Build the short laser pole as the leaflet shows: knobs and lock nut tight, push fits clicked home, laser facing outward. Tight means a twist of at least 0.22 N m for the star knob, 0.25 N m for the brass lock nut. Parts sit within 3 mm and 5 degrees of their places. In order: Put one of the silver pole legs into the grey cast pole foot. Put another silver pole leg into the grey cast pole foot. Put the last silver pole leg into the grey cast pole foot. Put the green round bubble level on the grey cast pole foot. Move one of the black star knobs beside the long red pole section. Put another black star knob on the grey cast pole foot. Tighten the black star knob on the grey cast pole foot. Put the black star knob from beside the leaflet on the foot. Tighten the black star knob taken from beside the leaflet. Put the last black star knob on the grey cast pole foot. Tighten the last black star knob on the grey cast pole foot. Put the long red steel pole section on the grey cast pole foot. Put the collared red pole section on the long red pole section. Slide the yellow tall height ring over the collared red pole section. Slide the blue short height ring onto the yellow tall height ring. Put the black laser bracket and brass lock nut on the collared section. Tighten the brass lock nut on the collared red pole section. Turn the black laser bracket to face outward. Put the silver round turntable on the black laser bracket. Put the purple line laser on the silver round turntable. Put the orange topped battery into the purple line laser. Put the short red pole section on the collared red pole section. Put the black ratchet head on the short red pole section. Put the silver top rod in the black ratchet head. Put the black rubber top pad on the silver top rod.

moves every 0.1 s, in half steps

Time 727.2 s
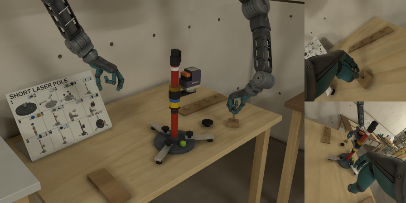C526 R452627562500600500600500501057t515511624i524582625m507583625r490540566e413498524 L596680607493600501582506443000t515458623i524443625m505447623r490457556e618565643

L500478500
L500478500
L500478500
L500480500e519486507
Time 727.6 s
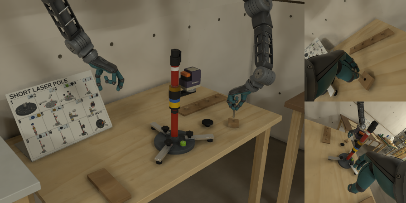C526 R452627562500600500600500501057t515511624i524582625m507583625r490540566e413498524 L596676607493600501582506443000t515458623i524443625m505447623r490457555e621563646

L502486499
hold
L498500501
hold
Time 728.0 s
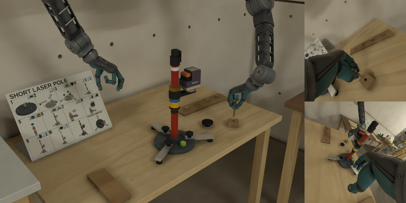C526 R452627562500600500600500501057t515511624i524582625m507583625r490540566e413498524 L596674607493600501582506443000t515458623i524443625m505447623r490457555e623561647

hold
Li498512496m501502500
L500496500
L499482498
L499462498
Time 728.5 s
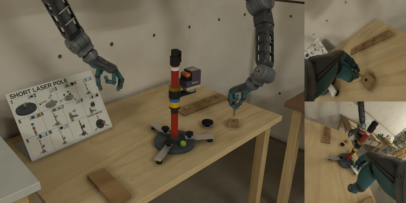C526 R452627562500600500600500501057t515511624i524582625m507583625r490540566e413498524 L596673606493600501582506443000t515458623i525444625m506447624r490457555e624561647

L495440496
L489424493
L480422487501502502500
L473424484
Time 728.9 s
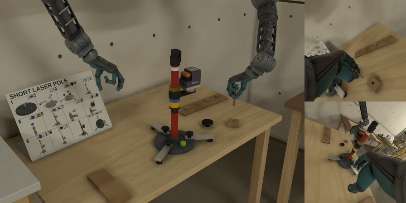C526 R452627562500600500600500501057t515511624i524582625m507583625r490540566e413498524 L593658605493600501582506443000t515458624i525444625m506447624r490457555e631555653

L467426481500502500500t503486495i496512495
L466426483500504500500e521476499
L468426482
L468426482501502502500
